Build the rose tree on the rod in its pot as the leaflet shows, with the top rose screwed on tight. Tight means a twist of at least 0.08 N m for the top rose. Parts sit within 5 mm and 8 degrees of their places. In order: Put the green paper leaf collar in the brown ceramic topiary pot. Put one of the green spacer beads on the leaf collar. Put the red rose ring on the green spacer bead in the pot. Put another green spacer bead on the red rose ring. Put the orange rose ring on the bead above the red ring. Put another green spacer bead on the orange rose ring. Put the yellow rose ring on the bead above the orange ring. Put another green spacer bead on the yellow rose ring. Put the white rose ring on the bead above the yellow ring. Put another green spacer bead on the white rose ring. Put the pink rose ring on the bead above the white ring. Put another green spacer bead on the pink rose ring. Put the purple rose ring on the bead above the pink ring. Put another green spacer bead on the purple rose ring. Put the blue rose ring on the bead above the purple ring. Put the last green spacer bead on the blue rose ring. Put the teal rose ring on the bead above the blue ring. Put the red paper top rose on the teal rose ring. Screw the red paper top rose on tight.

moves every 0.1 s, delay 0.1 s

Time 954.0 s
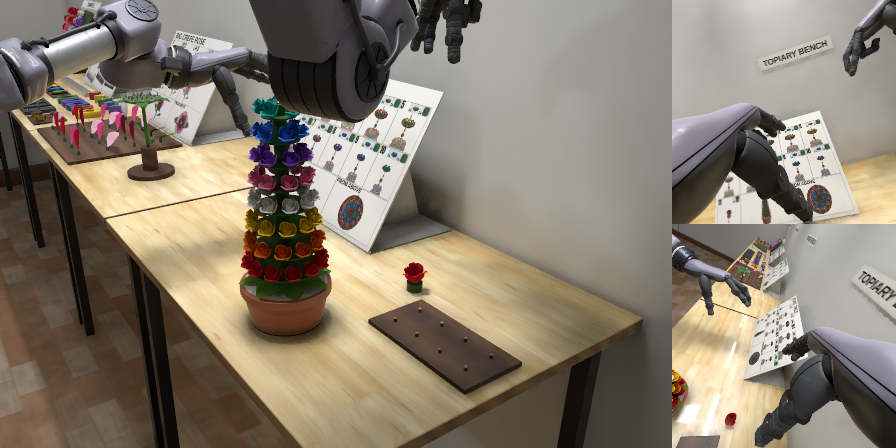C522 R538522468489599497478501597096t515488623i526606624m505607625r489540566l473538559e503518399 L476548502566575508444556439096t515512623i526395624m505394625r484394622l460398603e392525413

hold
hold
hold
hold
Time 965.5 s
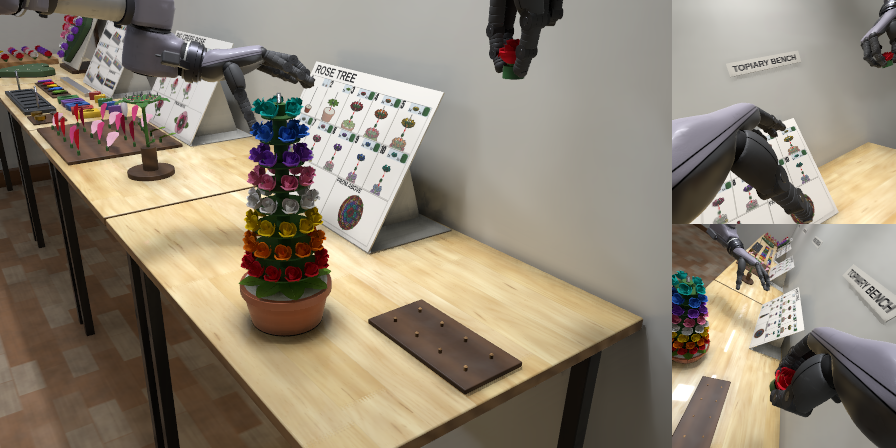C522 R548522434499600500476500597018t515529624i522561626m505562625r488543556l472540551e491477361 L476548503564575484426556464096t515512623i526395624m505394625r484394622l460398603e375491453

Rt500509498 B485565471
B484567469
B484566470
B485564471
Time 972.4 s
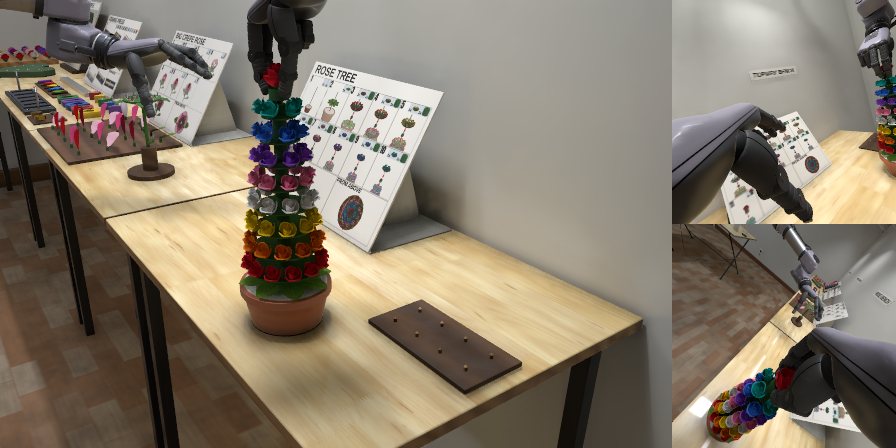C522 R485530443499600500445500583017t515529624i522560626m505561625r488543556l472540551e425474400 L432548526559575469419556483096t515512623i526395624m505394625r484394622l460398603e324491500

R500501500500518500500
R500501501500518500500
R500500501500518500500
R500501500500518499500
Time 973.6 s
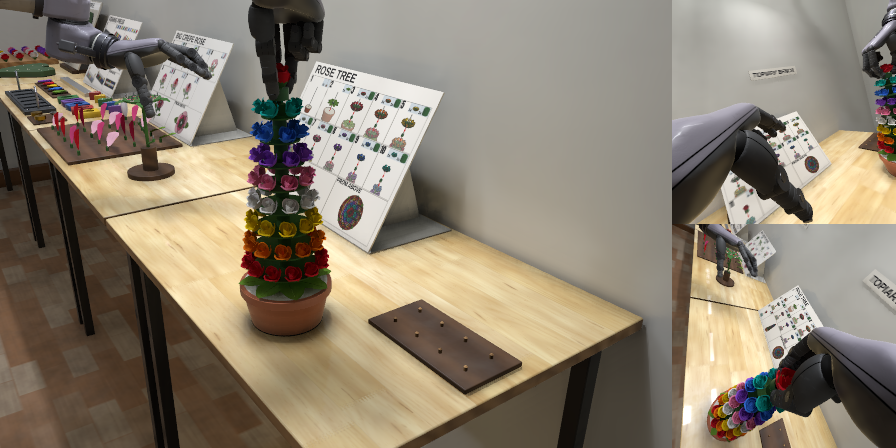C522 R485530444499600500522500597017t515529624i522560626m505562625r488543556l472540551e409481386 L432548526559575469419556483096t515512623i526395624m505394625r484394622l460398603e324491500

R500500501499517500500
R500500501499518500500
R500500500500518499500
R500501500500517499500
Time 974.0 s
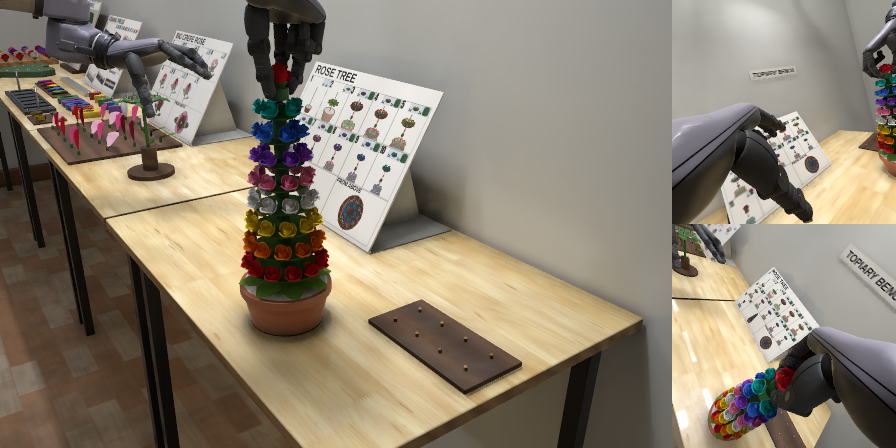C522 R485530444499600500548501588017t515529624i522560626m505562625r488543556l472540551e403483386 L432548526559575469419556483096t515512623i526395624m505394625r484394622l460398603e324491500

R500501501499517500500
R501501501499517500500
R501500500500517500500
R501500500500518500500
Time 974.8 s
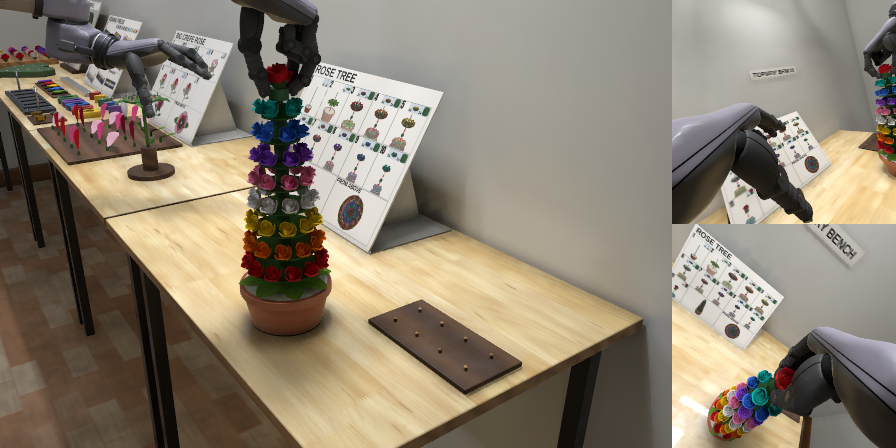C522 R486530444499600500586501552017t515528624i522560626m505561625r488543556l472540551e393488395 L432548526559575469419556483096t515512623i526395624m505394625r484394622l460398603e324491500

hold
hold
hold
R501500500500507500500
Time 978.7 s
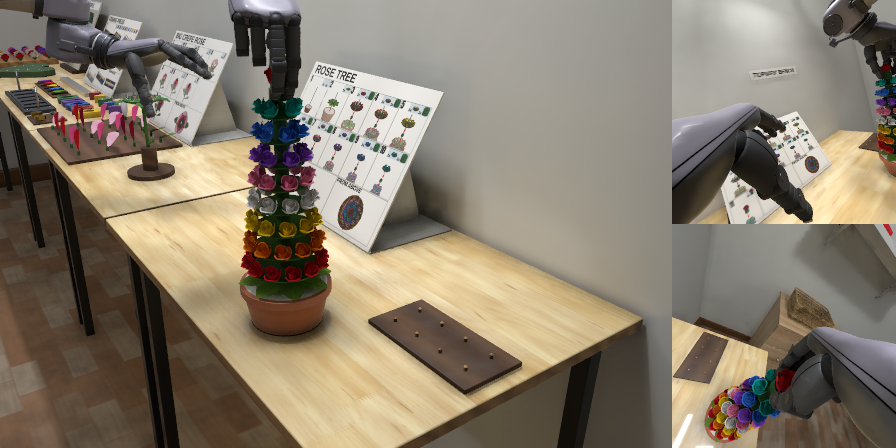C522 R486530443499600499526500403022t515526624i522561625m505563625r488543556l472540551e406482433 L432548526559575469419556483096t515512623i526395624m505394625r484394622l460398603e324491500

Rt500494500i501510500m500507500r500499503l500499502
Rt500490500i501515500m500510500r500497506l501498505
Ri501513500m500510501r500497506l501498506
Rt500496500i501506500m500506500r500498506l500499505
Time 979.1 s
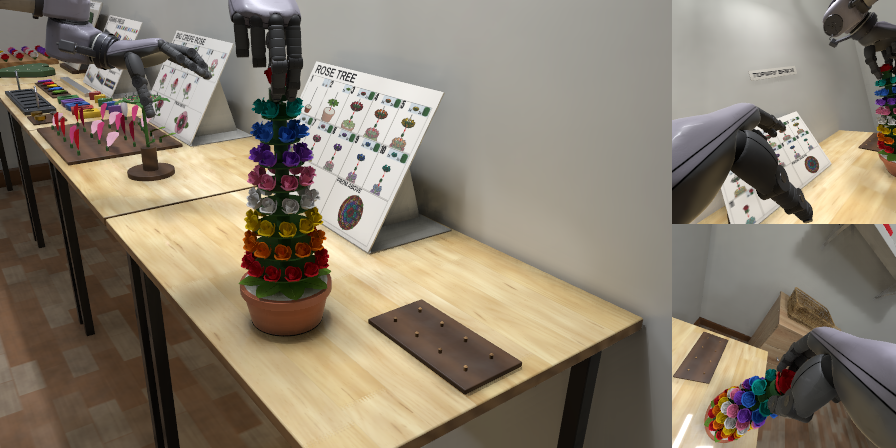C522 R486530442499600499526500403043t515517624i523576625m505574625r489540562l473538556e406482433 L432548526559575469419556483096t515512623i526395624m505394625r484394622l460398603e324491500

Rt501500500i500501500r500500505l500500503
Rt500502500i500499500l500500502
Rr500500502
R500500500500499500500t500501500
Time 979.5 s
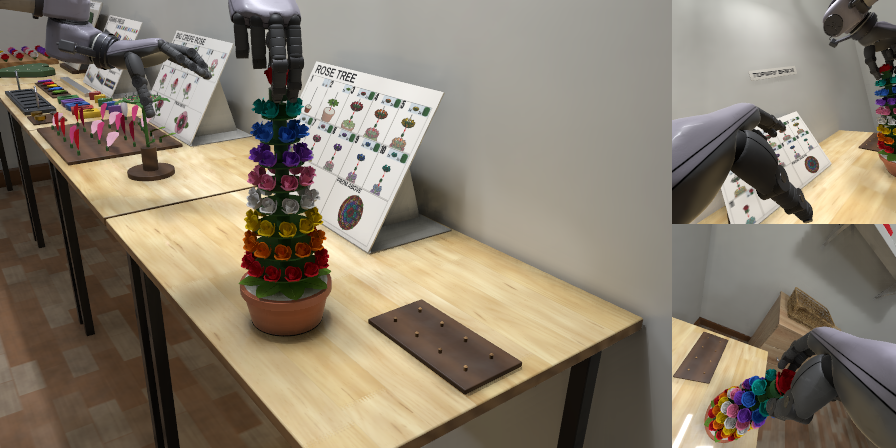C522 R486530443499600499526500403042t515518624i523575625m505575625r489540566l473538559e406482433 L432548526559575469419556483096t515512623i526395624m505394625r484394622l460398603e324491500

R500500501500492500500l500500501
R500500501501484500500
R500500501501481500500
R500500500500481500500
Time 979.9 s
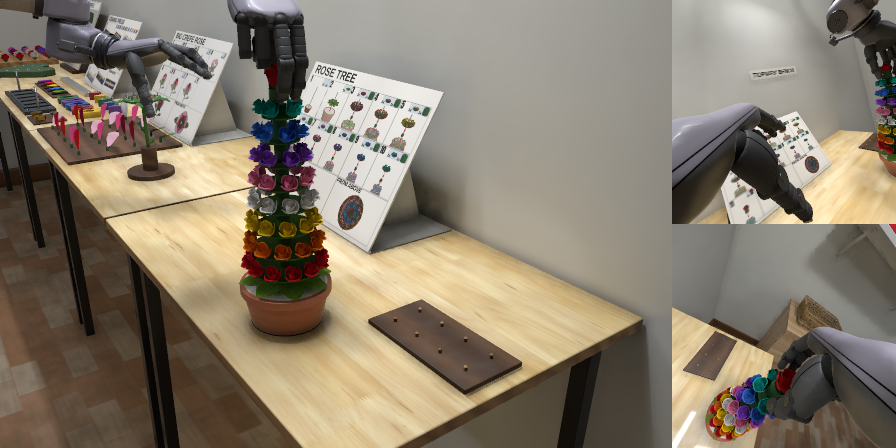C522 R487530443499600500544500410042t515518624i523575625m505575625r489540566l473538560e402484431 L432548526559575469419556483096t515512623i526395624m505394625r484394622l460398603e324491500

R500500500500481500500
R500500500500481499500
R500500501500481499500
R499500501500480500500
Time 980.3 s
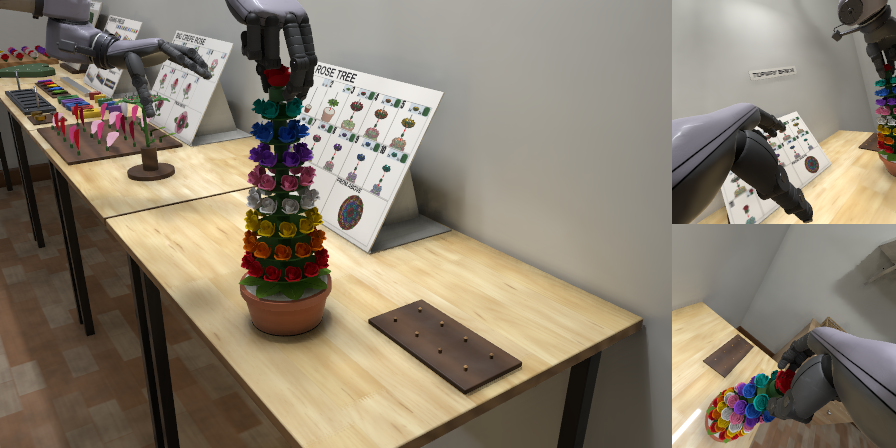C522 R487530443499600499571500430042t515518624i523575625m505575625r489540566l473538560e396487426 L432548526559575469419556483096t515512623i526395624m505394625r484394622l460398603e324491500

R500500501501480500500
R500500501501481500500
R500499500500481500500
R499499500500482500500
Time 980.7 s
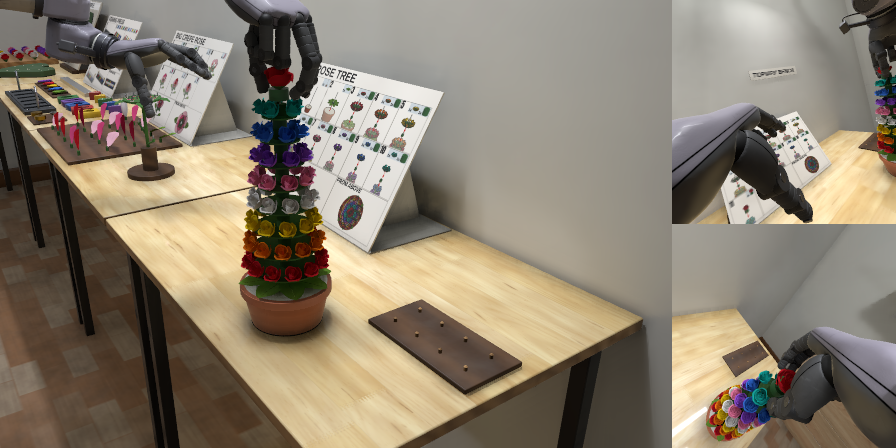C522 R487530444499600499587500451042t515518624i523575625m505575625r489540566l473538560e392489421 L432548526559575469419556483096t515512623i526395624m505394625r484394622l460398603e324491500

R499500500501481500500
R500500500501481500500
R500500500500481500500
R500500501500481500500
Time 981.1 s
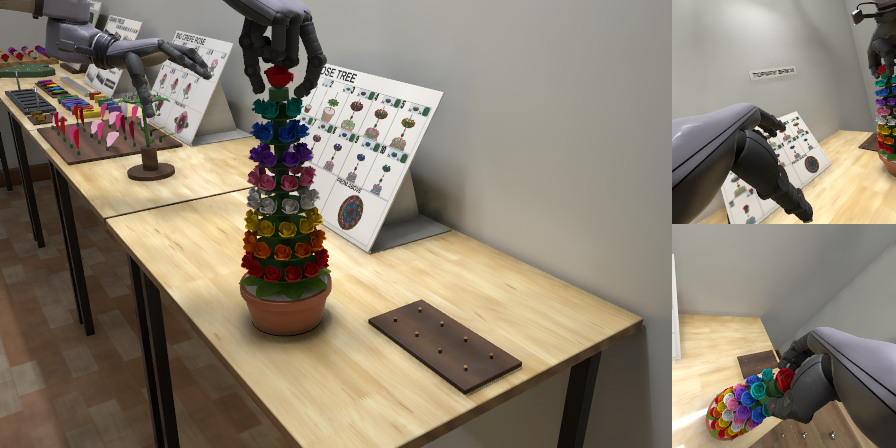C522 R486530444499600499598501478042t515518624i523575625m505575625r489540566l473538560e389490414 L432548526559575469419556483096t515512623i526395624m505394625r484394622l460398603e324491500

R499501500501481500500
R500500500501481500500
R500500500500481500500
R499500501501481500500
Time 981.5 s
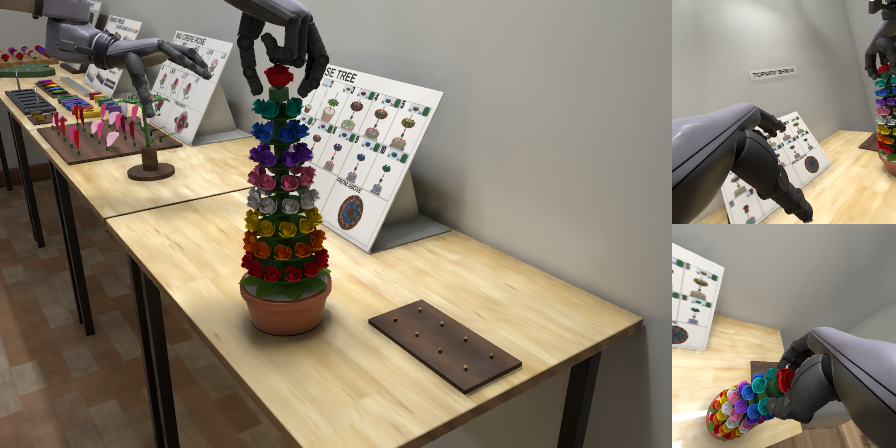C522 R486530444499600499600501508042t515518624i523575625m505575625r489540566l473538560e389490407 L432548526559575469419556483096t515512623i526395624m505394625r484394622l460398603e324491500

R499500500501481500500
R500501499500481500500
R500500500500481500500
R499500501501481500500
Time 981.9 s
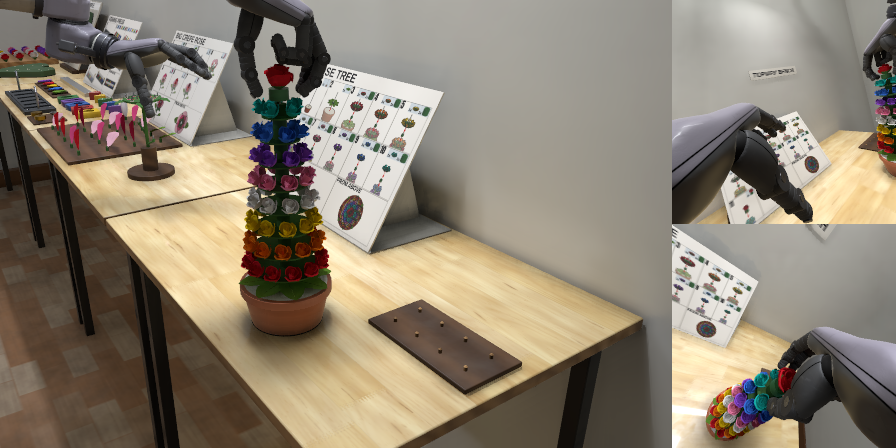C522 R486530444500600499593501537042t515518624i523575625m505575625r489540566l473538560e391489400 L432548526559575469419556483096t515512623i526395624m505394625r484394622l460398603e324491500

R499500500501481501500
R499500500501481501500
R500499500500481500500
R499500499500481500500
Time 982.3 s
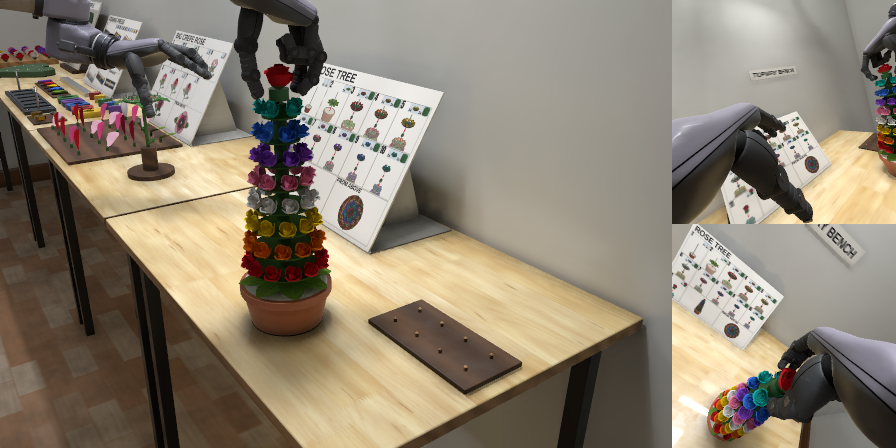C522 R485530444500600499578501563042t515518624i523575625m505575625r489540566l473538560e395487393 L432548526559575469419556483096t515512623i526395624m505394625r484394622l460398603e324491500

R499500499501481500500
R500499499501481500500
R500499500500480501500
R500500500500481501500
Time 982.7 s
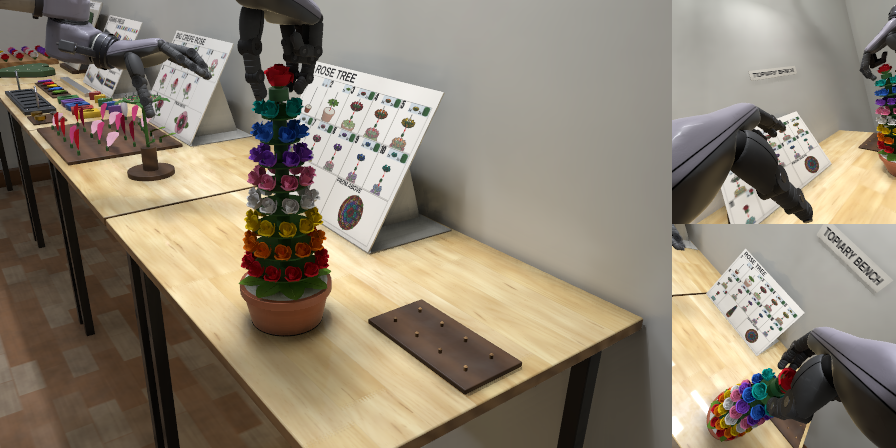C522 R485530444500600499553501585042t515518624i523575625m505575625r489540566l473538560e401484387 L432548526559575469419556483096t515512623i526395624m505394625r484394622l460398603e324491500

R500500499501481500500
R500500499501481500500
R500500500500481501500
R499500500500481501500
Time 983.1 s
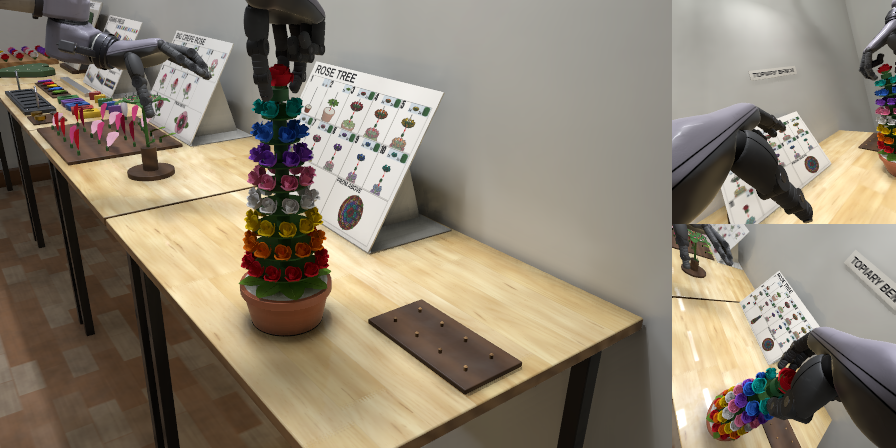C522 R485530444499600500526501597042t515518624i523575625m505575625r489540566l473538560e408481386 L432548526559575469419556483096t515512623i526395624m505394625r484394622l460398603e324491499

R499500499500481500500
R500500499500480500500
R500500500500481501500
R500499499500481501500
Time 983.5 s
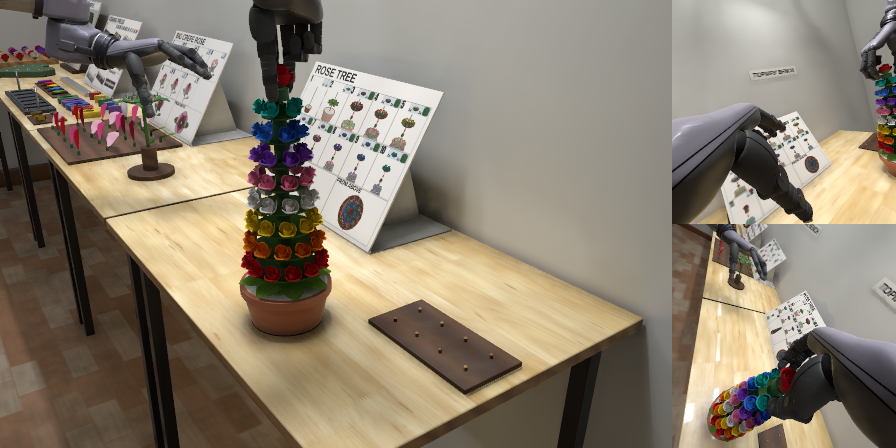C522 R485530444499600499496500600042t515518624i523575625m505575625r489540566l473538560e414479388 L432548526559575469419556483096t515512623i526395624m505394625r484394622l460398603e324491499

R499499499500481500500
R499500499500481500500
R500500500500481501500
R500499500500482501500
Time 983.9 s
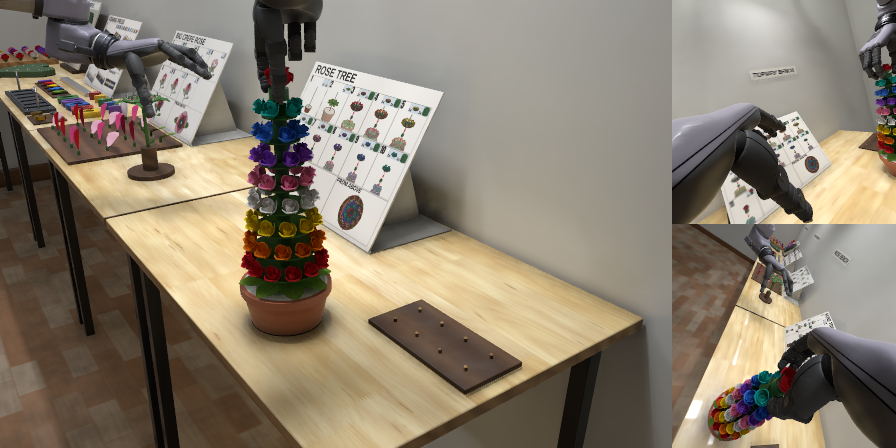C522 R484530443499600500470500595042t515518624i523575625m505575625r489540566l473538560e420477394 L432548526559575469419556483096t515512623i526395624m505394625r484394622l460398603e324491499

R500499500500489500500
hold
hold
hold
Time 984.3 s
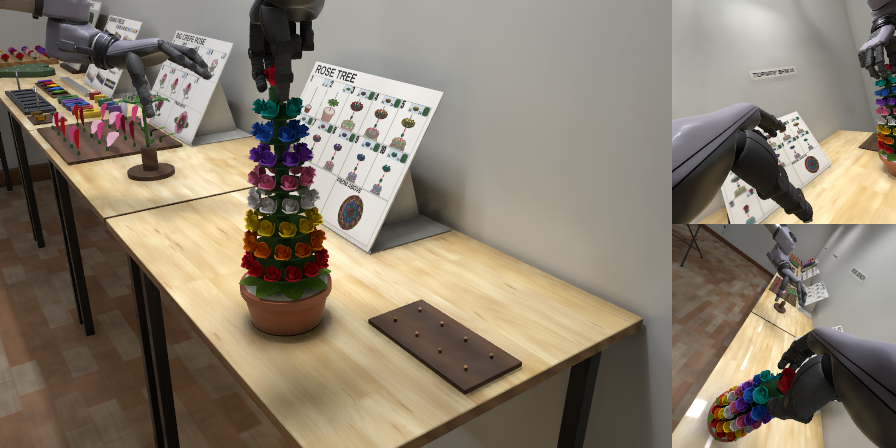C522 R484530443500600500461500592042t515518624i523575625m505575625r489540566l473538560e422476396 L432548526559575469419556483096t515512623i526395624m505394625r484394622l460398603e324491499

Rt500502500i500498500m500499500
Rt500505500i500495500m500496500
hold
Rt500505500i500495500m500496500
Rt500504500i500495500m500496500
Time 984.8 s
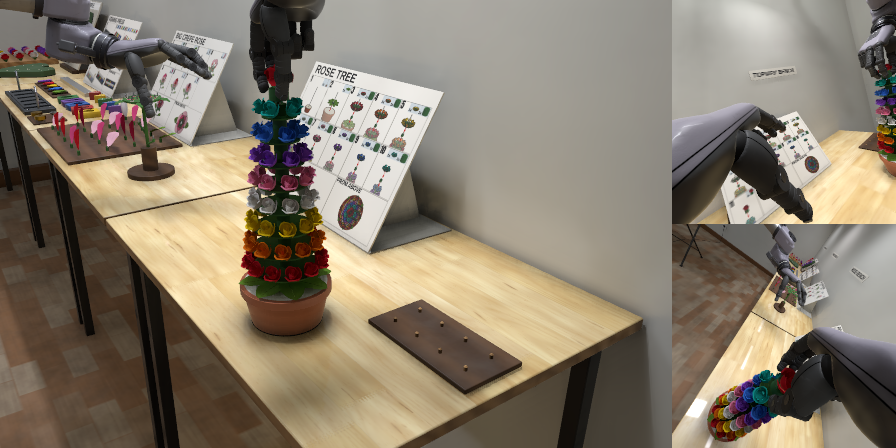C522 R484530443500600500461500592033t515523624i523570625m505571625r489540566l473538560e422476396 L432548526559575469419556483096t515512623i526395624m505394625r484394622l460398603e324491500

Rt500504500i500495500m500496500
Rt500504500i500495500m500496500
Rt500504500i500495500m500496500
Rt500504500i500495500m500496500
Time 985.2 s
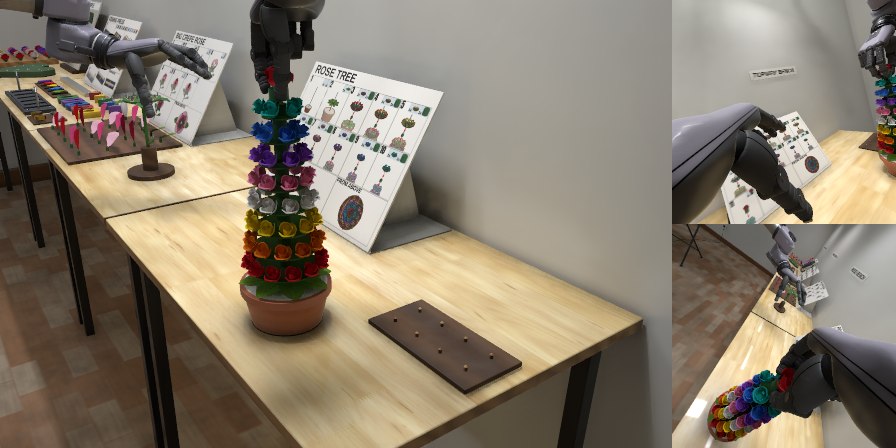C522 R484530443500600500461500592023t515527625i522564625m505566625r489540566l473538560e422476396 L432548526559575469419556483096t515512623i526395624m505394625r484394622l460398603e324491500

Rt500499500i499495500m500496500
Rt500499500i499495500m500496501
Ri500499500m500496501
Rm500495500
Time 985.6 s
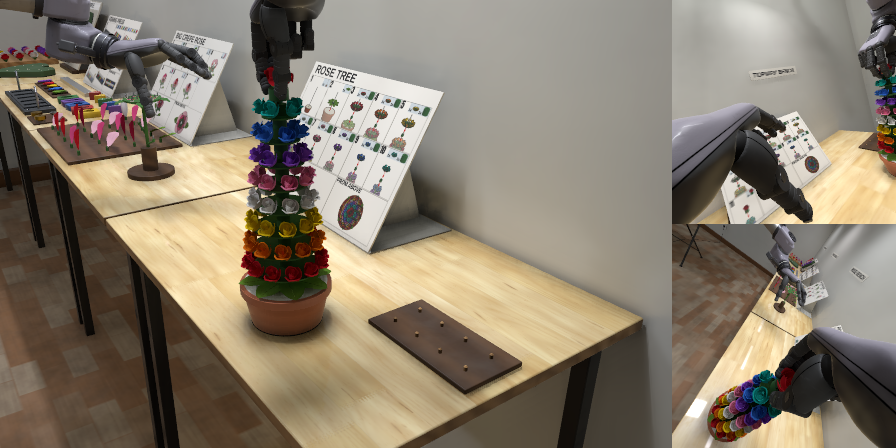C522 R484530443499600500461500592020t515526625i522560626m505562626r489540566l473538560e422476396 L432548526559575469419556483096t515512623i526395624m505394625r484394622l460398603e324491500

Rt500506499i500497499m500499499
Rt501510498i499494499m500497498r500500498l500500498
Rt501510498r500500497
R500500500500501500500t501510498i499494498m500495498l500500497
R501501500500508500500r500500497
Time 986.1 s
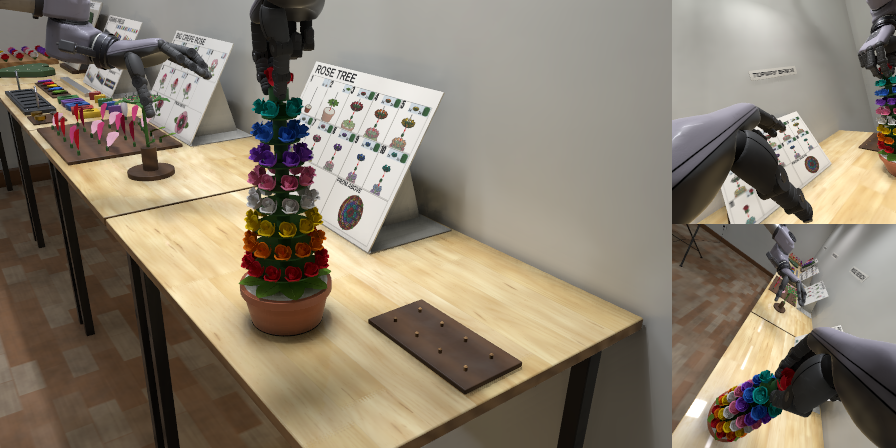C522 R484530443499600500463500593017t515528625i521559626m505561626r489540563l473538557e422476396 L432548526559575469419556483096t515512623i526395624m505394625r484394622l460398603e324491500

R501502500500516500500r500500497l500500498
R500502500500519500500l500500498 L500500500
R500502500500519500500t501511497i499493498m500495498r500500497l500500498
R501502500500520500500t501512497m500494498l500500498
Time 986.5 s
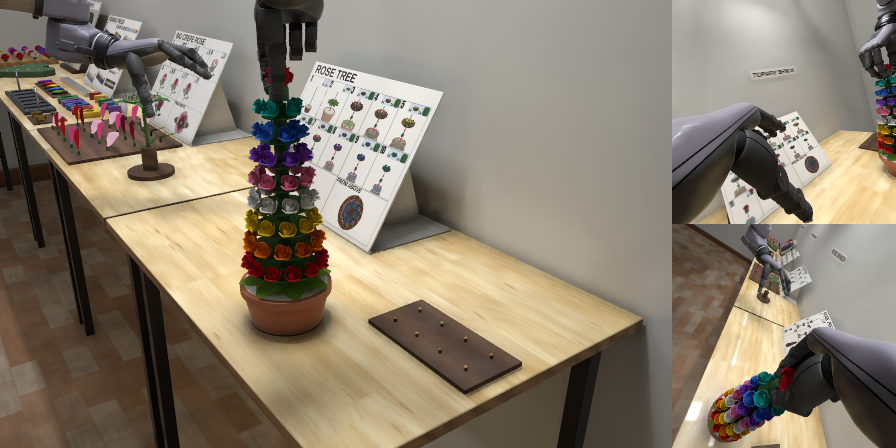C522 R485530443499600500487500599017t515528624i522559626m505561625r489540560l473538555e417478390 L432548526559575469419556483096t515512623i526395624m505394625r484394622l460398603e324491500

R501502500499520499500r500501497l500501498
R501502500499520499500i499492498l500501498
R501503500500520500500m500494497r500501498l500501498
R501503500500519500500
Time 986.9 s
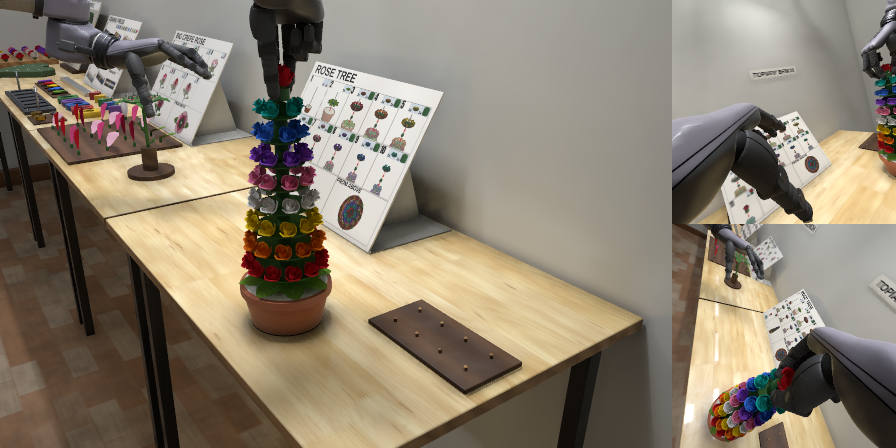C522 R485530444499600500521500598016t515529624i521559626m505561625r488541557l473539552e411480386 L432548526559575469419556483096t515512623i526395624m505394625r484394622l460398603e324491500

R500503500500519500500
R500503500499520500500r500501499l500501499
R500503499499520499500
R500503500499520499500
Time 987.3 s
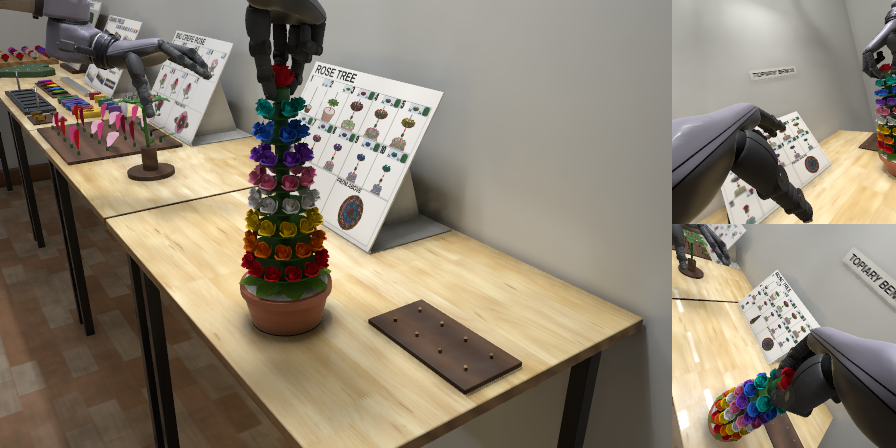C522 R485530444499600500545500589016t515528624i521559626m505561625r488542556l472540551e404483386 L432548526559575469419556483096t515512623i526395624m505394625r484394622l460398603e324491500

R500503500499519500500
R501503500499520500500
R501502500500520499500
R500502500500520500500
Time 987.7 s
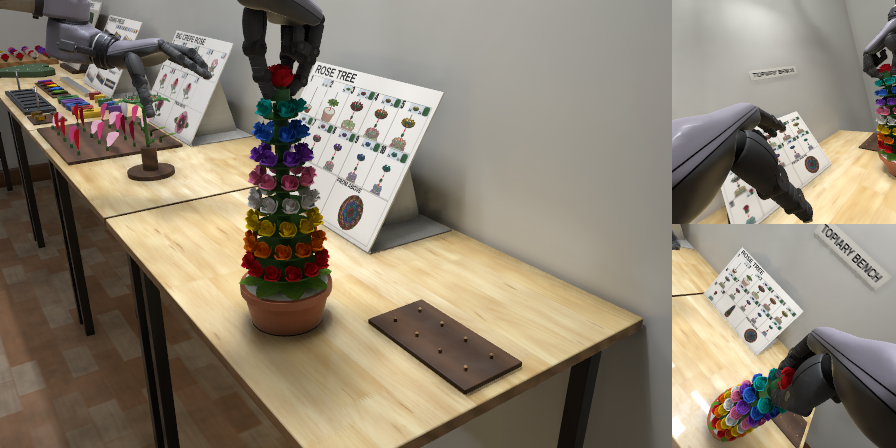C522 R486530444499600500569500572014t515530624i521557626m505559624r488542556l472540551e398486390 L432548526559575469419556483096t515512623i526395624m505394625r484394622l460398603e324491500

R501502499499520500500
R501502499499519500500
R500502499499519500500
R500502499499519500500
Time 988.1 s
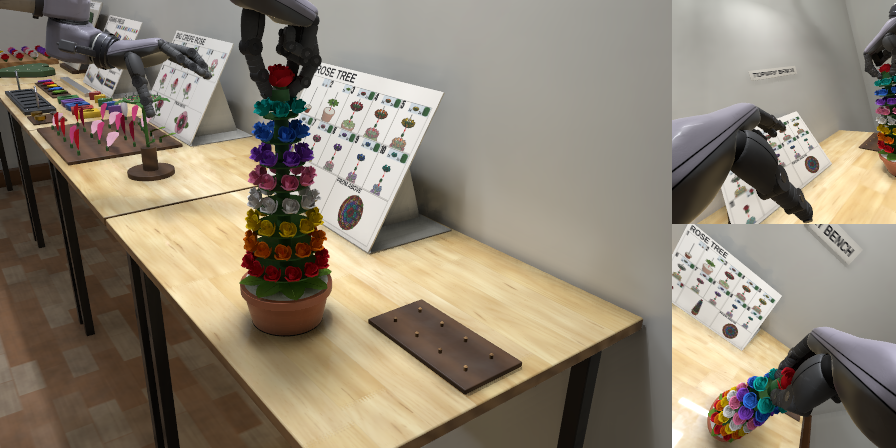C522 R486530444499600500587501549014t515530624i521557626m505559624r488542556l472540551e393488396 L432548526559575469419556483096t515512623i526395624m505394625r484394622l460398603e324491500

R500502499499520500500
R500502499499520500500
R500502499499520500500
R500502499499519500500
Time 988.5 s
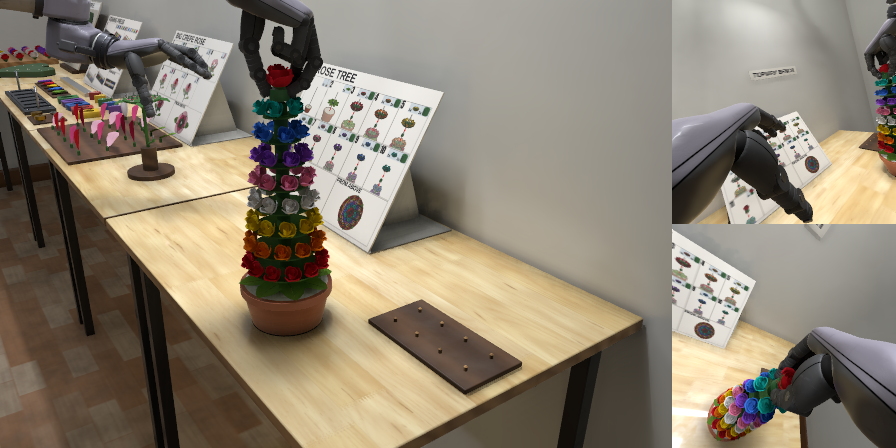C522 R486530444499600500598501521014t515530624i521557626m505559624r488542556l472540551e390490403 L432548526559575469419556483096t515512623i526395624m505394625r484394622l460398603e324491500

R500502500499520500500
R500502500499520500500
R500502499499520500500
R500502499499520500500
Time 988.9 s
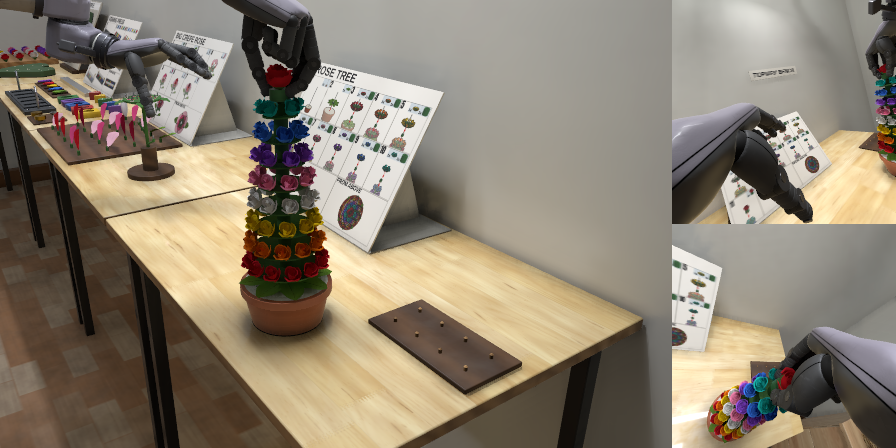C522 R486530444500600500600500491014t515530624i521557626m505559624r488542556l472540551e389490411 L432548526559575469419556483096t515512623i526395624m505394625r484394622l460398603e324491500

R500502499499519500500
R500502499499519501500t501511497r500501500
R500502499500520501500
R500502499500520500500
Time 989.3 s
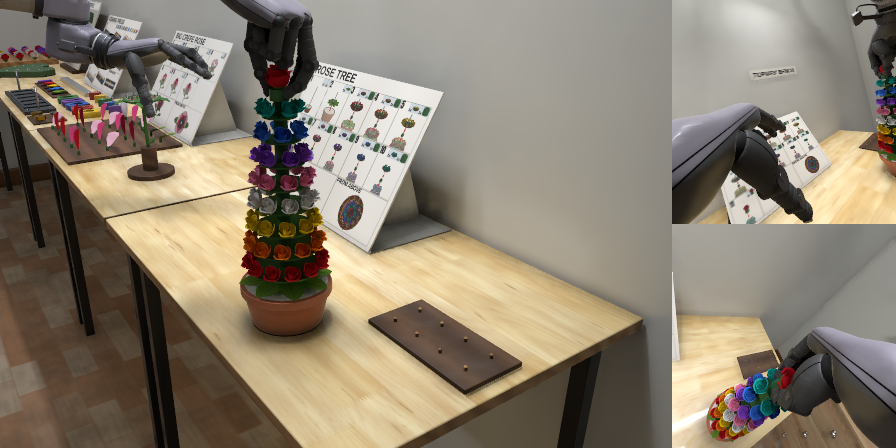C522 R487531444500600500591501459012t515531624i521556625m505559624r488543556l472540551e390490418 L432548526559575469419556483096t515512623i526395624m505394625r484394622l460398603e324491500

R500502499499520500500m500495499
R499501499499519501500
R499501499499519501500
R500501499500520500500
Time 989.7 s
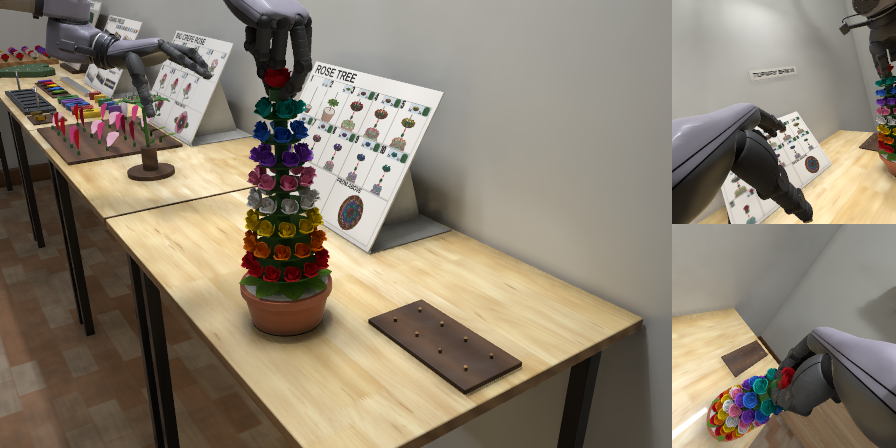C522 R487531443499600500578500437011t515531624i521556625m505559625r488543556l472540551e394488424 L432548526559575469419556483096t515512623i526395624m505394625r484394622l460398603e324491500

R500501499500520500500
R500501499499519500500
R500501499500519501500
R500501499500519501500
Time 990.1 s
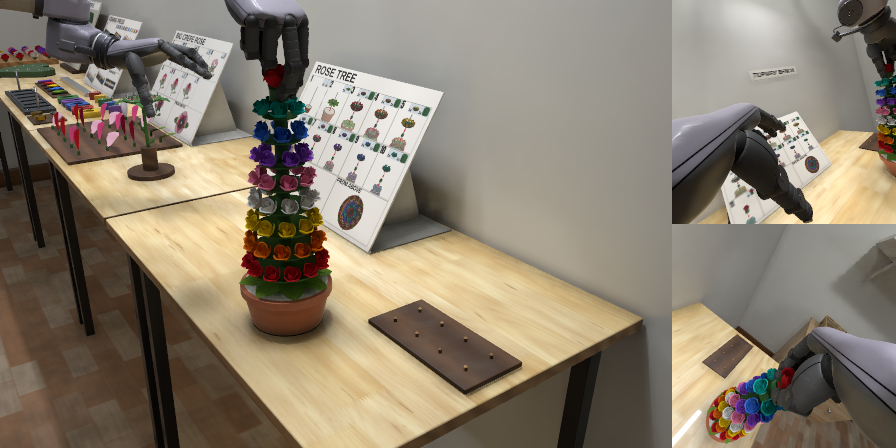C522 R487531443499600500552500415011t515531624i521556625m505559625r488543556l472540551e399485429 L432548526559575469419556483096t515512623i526395624m505394625r484394622l460398603e324491500

R500501499500518500500
R500501500500511500500
hold
hold
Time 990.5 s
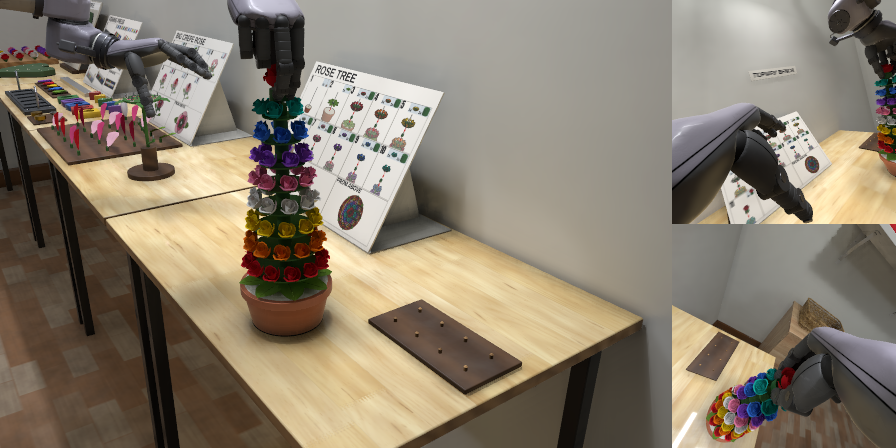C522 R487531443500600500540500408011t515531624i521556625m505559625r488543556l472540551e403483431 L432548526559575469419556483096t515512623i526395624m505394625r484394622l460398603e324491500

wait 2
R499499499
R499498499
R499497499m500494497
R500497500
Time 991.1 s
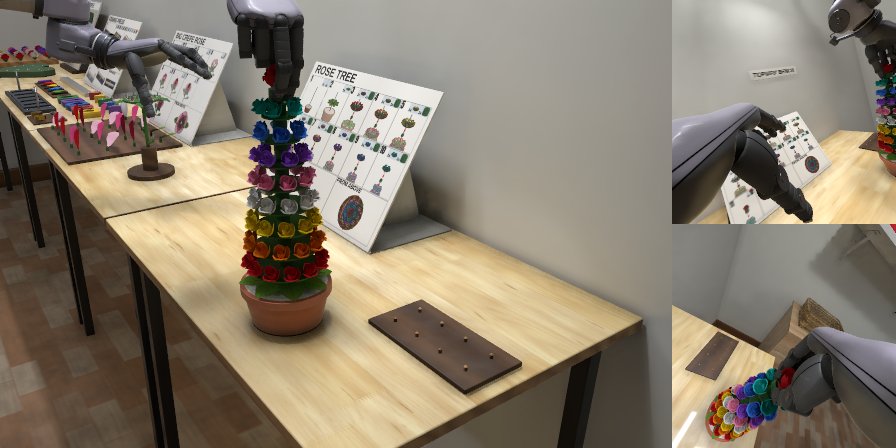C522 R486530443499600500540500408012t515531624i521556625m505559625r488543556l472540551e402484431 L432548526559575469419556483096t515512623i526395624m505394625r484394622l460398603e324491500

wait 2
R501498500
R501499500
R501500500
hold
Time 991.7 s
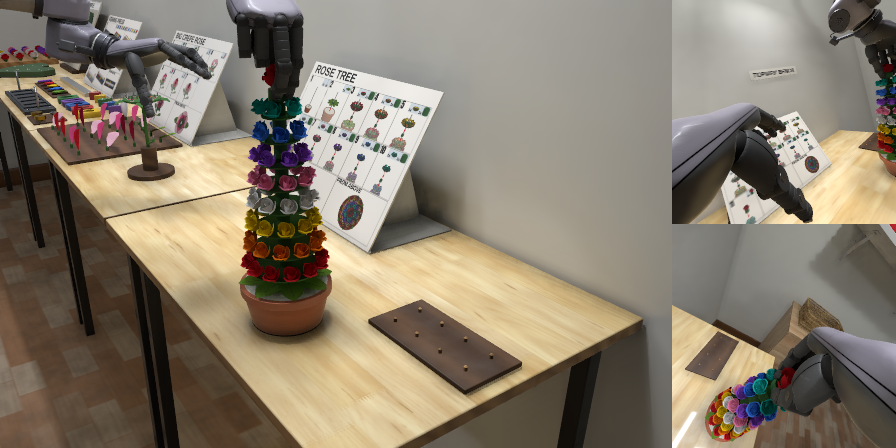C522 R487530443499600500540500408012t515531624i521556625m505559625r488543556l472540551e403484431 L432548526559575469419556483096t515512623i526395624m505394625r484394622l460398603e324491500

R500500500
hold
hold
Rt500508498i500497499m500495498
Rt500503499i500499499m500498499
